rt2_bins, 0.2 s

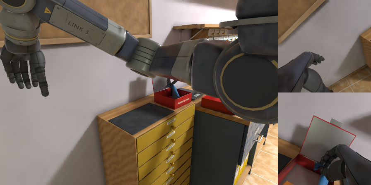R 634 -364 106, 31 25 -92, 95 -9 30, 0, tips 16 42 123, 24 56 125, 6 55 124, -10 43 56, -22 42 51. L 540 369 285, 0 0 -100, -100 0 0, 96, tips 15 12 123, 21 -106 124, 4 -106 125, -13 -107 122, -28 -104 102. Camera 52 466 404, 68 -65 -33, -70 -71 -4

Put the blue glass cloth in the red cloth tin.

0 128 139 118 118 132 125 255 128 128 128 128 128 128 128 128 128 128 128 128 128 128 128 128 128 128 128 128 128 0 128 128 128 128 128 128 128 128 128 128 128 128 128 128 128
